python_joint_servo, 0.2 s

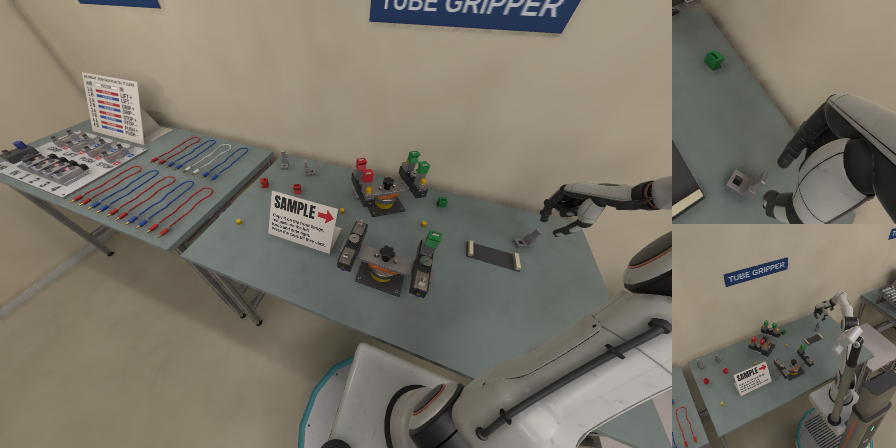R joints 34 31 75 18 71 -95, 684 -266 119, -1 1 -100, 89 45 0, 18, tips 21 39 177, 22 95 178, 9 62 105, -14 57 94, -30 56 84. Torso joints 400. Base. Camera 14 184 643, 61 25 -76, 38 -93 0
arm.servo_j([0.593, 0.540, 1.301, 0.308, 1.248, -1.666])
arm.gripper.move(0.018)
arm.move_thumb(0.021, 0.039, 0.177)
arm.move_index(0.022, 0.095, 0.178)
arm.move_middle(0.009, 0.062, 0.105)
arm.move_ring(-0.014, 0.057, 0.094)
arm.move_little(-0.030, 0.056, 0.084)
torso.move(0.400)
base.move(0.000, 0.000, 0.000)

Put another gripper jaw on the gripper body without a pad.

arm.servo_j([0.593, 0.539, 1.315, 0.320, 1.226, -1.670])
arm.move_thumb(0.022, 0.039, 0.177)
arm.move_ring(-0.014, 0.057, 0.093)
